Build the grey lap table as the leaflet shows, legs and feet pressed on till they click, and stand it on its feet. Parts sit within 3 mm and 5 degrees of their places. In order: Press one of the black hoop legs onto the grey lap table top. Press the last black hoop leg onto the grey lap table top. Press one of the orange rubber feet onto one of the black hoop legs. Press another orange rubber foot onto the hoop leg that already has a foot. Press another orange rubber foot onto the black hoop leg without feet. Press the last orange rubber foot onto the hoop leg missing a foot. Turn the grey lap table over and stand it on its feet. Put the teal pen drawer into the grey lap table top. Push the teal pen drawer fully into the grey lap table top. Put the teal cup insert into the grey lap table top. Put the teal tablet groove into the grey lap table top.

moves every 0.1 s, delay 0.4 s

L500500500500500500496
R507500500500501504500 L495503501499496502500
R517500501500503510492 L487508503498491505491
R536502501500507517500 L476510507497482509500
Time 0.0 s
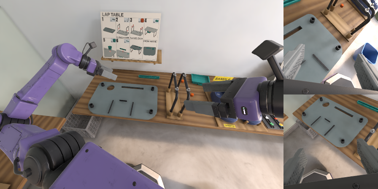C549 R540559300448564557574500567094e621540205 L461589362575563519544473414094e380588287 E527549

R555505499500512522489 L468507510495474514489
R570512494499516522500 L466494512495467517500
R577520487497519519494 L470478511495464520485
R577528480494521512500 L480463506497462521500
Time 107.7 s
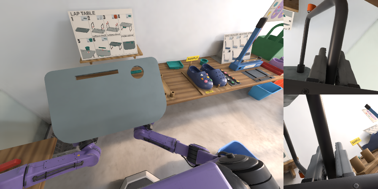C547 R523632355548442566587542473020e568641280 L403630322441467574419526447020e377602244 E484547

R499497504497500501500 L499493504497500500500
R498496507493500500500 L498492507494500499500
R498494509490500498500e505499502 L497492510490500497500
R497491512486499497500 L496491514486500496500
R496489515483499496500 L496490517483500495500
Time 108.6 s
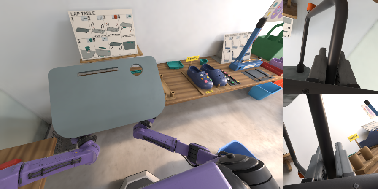C547 R522631358548449571587536467020e568640281 L402628326440477576420521444020e376597244 E484547

R494494521480498495500 L494496522479501494500e498488499
R494496519481498496500e502491515 L495498520481501494500
R495498516484499497500e502491514 L496499517485500495500
R496499513488499498500 L497500513488500496500
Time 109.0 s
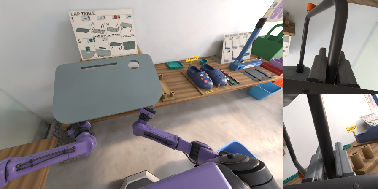C547 R520628364546465582589521460020e571639284 L400625333439500579421513439020e373589244 E484547

R498500508493499499500 L499501508
R499500503 L500501504
L501501501500501499500
hold
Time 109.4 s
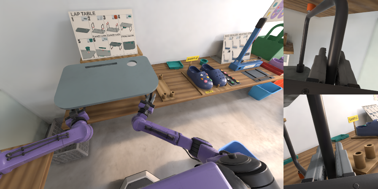C547 R518626371543483589590504457020e571636289 L398624340440525576422502437020e373585245 E484547

hold
hold
R500499500500500500500 L500499500500500500500
hold
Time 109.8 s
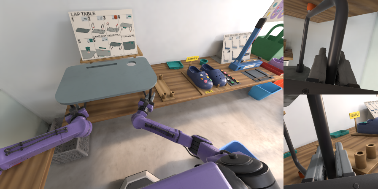C547 R518626373542487590591501457020e571636290 L398624342440528575422501438020e373584245 E484547

hold
hold
R500500500500500500530 L500500500500500500530
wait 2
L500501500
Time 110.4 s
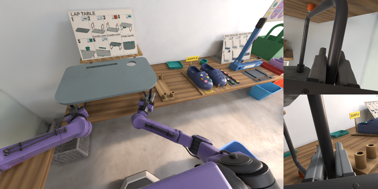C547 R518626373542487590591501458020e571636290 L398624341440528575422501438020e372584245 E484547

R498501495500500501500 L503499496
R492504483500501502500 L512496487
R485506469 L521491474
R479508455 L530487463
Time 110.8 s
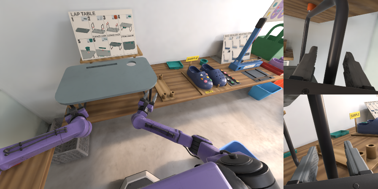C547 R518626373542487590591501458050e571636290 L398624342440528575422501438050e372584245 E484547

R478513450500495500496 L529489458499497495500e498496498
R482527454497483501500 L517501461498492482500
R489538465494471502496e554489492 L503511467497485470500
R496541477488461502500e576470505 L493515472498479461500
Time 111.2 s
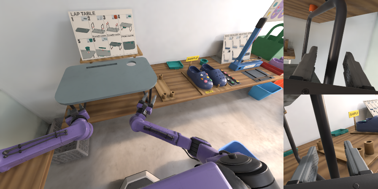C547 R514628365543488589590502457050e569638286 L403622335441528575422501438050e372583244 E484547

R500535487484457501497 L489509475501475459500
R504525495480455499500 L488502476504472459500
R507514501477455497496 L487495477506470460500
R511504506475456494500 L486489478507468462500
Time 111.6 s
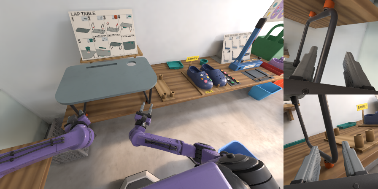C547 R509637353520492598598502480042e580637282 L407624324441545568432518429050e371583241 E484547

R514495508475458491496 L486485479507468465500
R517487509477463490500 L487483481507471471500
R518483508480468489500 L488483484507473476500
R519480508483473489496 L490484486506476480500
